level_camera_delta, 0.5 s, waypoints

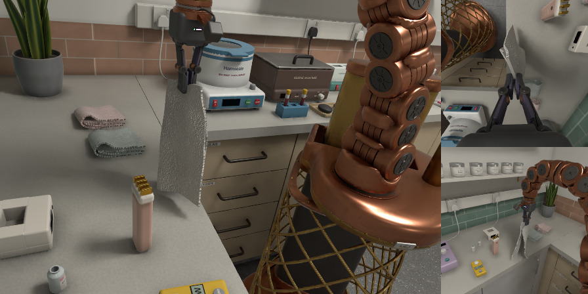R -39 211 602, -1 100 0, -89 -1 -47, 4. Camera 472, 6 49 87, 99 -13 0

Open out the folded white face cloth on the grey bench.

R378622434499501504496
